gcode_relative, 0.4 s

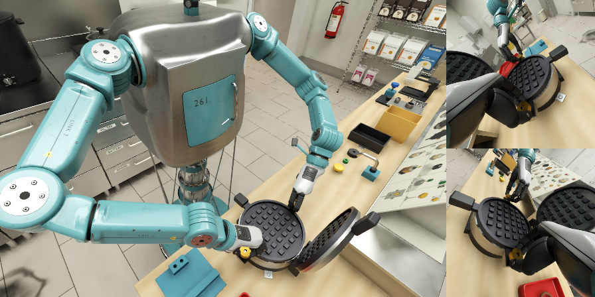R 442 -155 892, 3 5 -100, 57 82 6, 22, tips 15 29 124, 20 66 125, 4 64 124. L 442 80 891, 2 -6 -100, -30 95 -6, 20, tips 16 -28 124, 21 -63 124, 4 -64 124. Base. Camera 578 -393 1495, -53 52 -67, 68 73 4

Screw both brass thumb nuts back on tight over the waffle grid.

T1 G91 G1 X2.6 Y-0.4 Z0.0 A-0.3 B-0.3 C-35.3 S6.5
T1 M100 (index) 0.6 1.1 0.9
T2 G91 G1 X-0.7 Y0.7 Z-0.1 A-0.3 B0.3 C-34.0 S5.8
T2 M100 (thumb) -1.1 2.0 1.5
T2 M100 (index) 0.5 -1.0 1.0
